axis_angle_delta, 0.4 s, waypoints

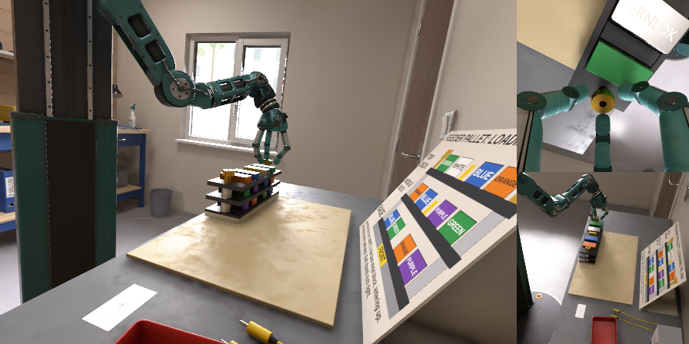R 220 480 128, 0 0 -100, -92 -38 0, 38, tips 0 -27 152, 24 14 152, -24 14 153. Base. Camera 799 -158 235, -69 71 -17, 70 71 10

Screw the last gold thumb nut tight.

position: 0.0 0.0 0.0; rotation: 0.01 0.01 1.00 21.3; gripper: 3.9; thumb: 0.0 0.0 0.0; index: 0.0 0.0 0.0; middle: 0.0 0.0 0.0
base: 0.0 0.0 0.0
